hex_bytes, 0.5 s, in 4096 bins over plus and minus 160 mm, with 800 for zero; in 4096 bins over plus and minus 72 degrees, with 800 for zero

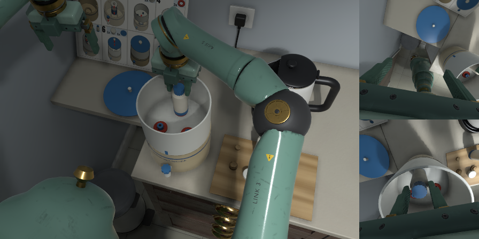R -43 680 492, 0 100 0, 94 0 -33, 39. L -299 566 548, 0 100 0, 99 0 -14, 110. Camera 919, -5 86 50, 100 6 0

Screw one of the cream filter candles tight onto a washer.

7FF8038058018007F3FFA800800800800800800000
